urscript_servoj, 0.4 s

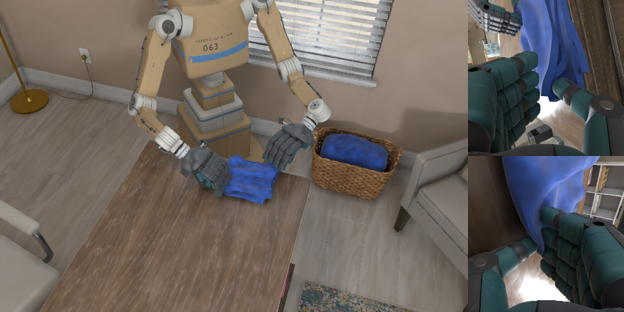R joints 34 38 80 69 -63 -38, 744 -302 825, 66 51 -56, 42 37 83, 1, tips 0 -25 177, 43 2 183, 14 2 183, -14 2 183, -43 2 183. L joints 60 7 49 66 -71 -65, 757 -65 843, 25 -85 -47, -14 45 -88, 19, tips 0 24 180, 43 -21 183, 14 -21 183, -14 -21 183, -43 -21 183. Torso joints 367. Camera 1728 -751 2145, -61 31 -73, 45 89 0
servoj([0.5969, 0.6651, 1.3947, 1.1999, -1.0936, -0.6695]) # right
rq_move(253) # right
set_thumb([0.000, -0.025, 0.177]) # right
set_index([0.043, 0.002, 0.183]) # right
set_middle([0.014, 0.002, 0.183]) # right
set_ring([-0.014, 0.002, 0.183]) # right
set_little([-0.043, 0.002, 0.183]) # right
servoj([1.0477, 0.1255, 0.8535, 1.1591, -1.2430, -1.1346]) # left
rq_move(224) # left
set_thumb([0.000, 0.024, 0.180]) # left
set_index([0.043, -0.021, 0.183]) # left
set_middle([0.014, -0.021, 0.183]) # left
set_ring([-0.014, -0.021, 0.183]) # left
set_little([-0.043, -0.021, 0.183]) # left
set_torso([0.367])

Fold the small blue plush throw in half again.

rq_move(255) # right
set_thumb([0.000, -0.008, 0.171]) # right
set_index([0.043, -0.007, 0.179]) # right
set_middle([0.014, -0.007, 0.179]) # right
set_ring([-0.014, -0.007, 0.179]) # right
set_little([-0.043, -0.007, 0.179]) # right
servoj([0.9758, 0.1448, 0.9844, 1.1489, -1.2869, -1.0838]) # left
set_index([0.043, -0.020, 0.183]) # left
set_little([-0.043, -0.020, 0.183]) # left
